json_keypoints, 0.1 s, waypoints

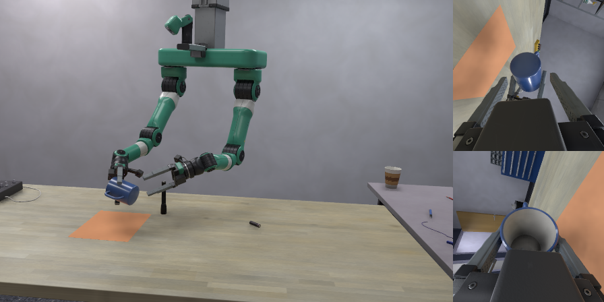R 610 -24 144, 73 61 -30, -16 -27 -95, 79. L 541 59 166, 73 -62 -31, 53 21 83, 80. Base. Camera 1711 955 585, -88 -44 -19, -45 89 3
{"right": {"points": [521.4, -97.4, 179.4, 617.2, -10.7, 190.8, 601.8, -37.5, 97.1]}, "left": {"points": [454.2, 132.5, 202.6, 567.5, 68.9, 207.0, 515.0, 48.2, 124.5]}, "base": [0.0, 0.0, 0.000]}

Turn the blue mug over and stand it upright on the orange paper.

{"right": {"points": [520.1, -102.5, 183.0, 610.6, -13.3, 168.3, 604.9, -63.6, 95.5]}, "left": {"points": [447.7, 139.1, 207.5, 560.5, 74.7, 211.7, 507.7, 54.5, 129.2]}, "base": [-0.2, 0.2, 0.000]}
